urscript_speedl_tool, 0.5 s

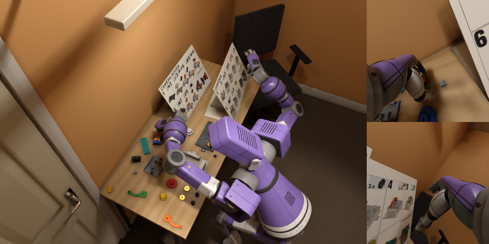R 365 1255 1330, -7 77 64, -8 -64 76, 96, tips 15 -12 123, 21 106 124, 4 106 125, -13 107 122. L -140 1456 967, 0 100 0, 96 0 -28, 11, tips 18 -28 107, 17 -66 108, 7 -43 74, -10 -40 66. Base. Camera 1495, -1 82 58, 100 2 0

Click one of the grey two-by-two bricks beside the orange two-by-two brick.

speedl(in_tool([0.000, 0.000, 0.000, 0.00, 0.00, 0.00]), a=5) # right
rq_move(0) # right
set_thumb([0.000, 0.000, 0.000]) # right
set_index([0.000, 0.000, 0.000]) # right
set_middle([0.000, 0.000, 0.000]) # right
set_ring([0.000, 0.000, 0.000]) # right
speedl(in_tool([0.026, 0.010, 0.025, 0.00, -0.01, 0.04]), a=5) # left
rq_move(225) # left
set_thumb([0.000, 0.000, 0.000]) # left
set_index([0.000, 0.000, 0.000]) # left
set_middle([0.000, 0.000, 0.000]) # left
set_ring([0.000, 0.000, 0.000]) # left
set_base([0.000, 0.000, 0.000])
